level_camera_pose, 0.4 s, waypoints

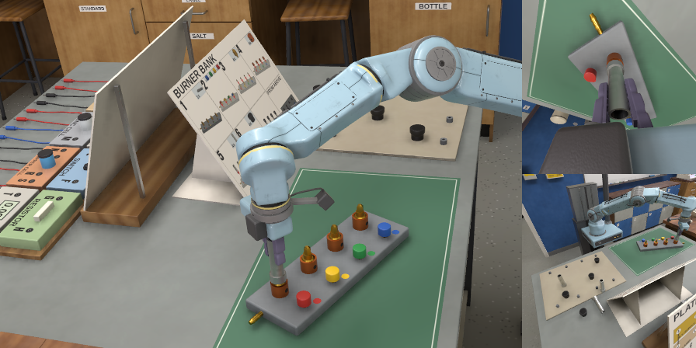R -54 747 961, 0 100 0, -52 0 86, 21. Base. Camera 860, -6 52 85, 99 11 0
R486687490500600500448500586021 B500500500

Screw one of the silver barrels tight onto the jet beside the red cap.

R486687490500600500469500595012
